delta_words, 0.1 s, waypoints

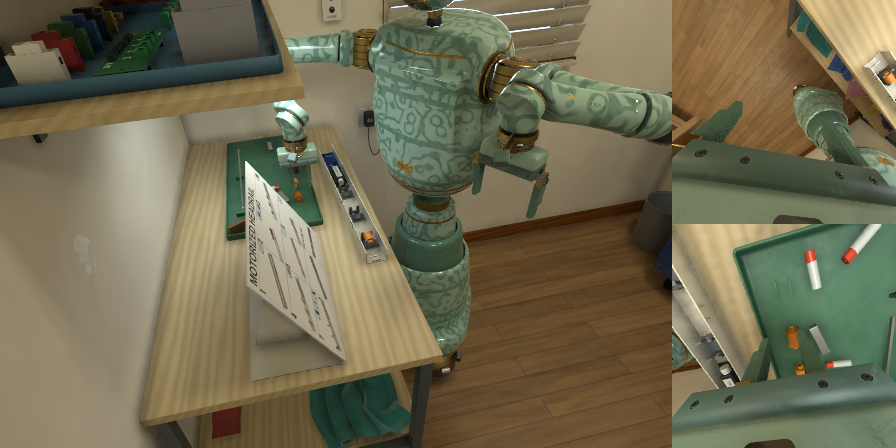R -146 659 1055, 0 100 -1, -98 0 -21, 37. L 309 487 684, 0 100 -1, -67 1 74, 110. Base. Camera 735, -4 61 79, 100 6 0

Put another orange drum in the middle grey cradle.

R left 15 away 17 tipaway 0 L right 1 down 1 tipaway 0 B500500500
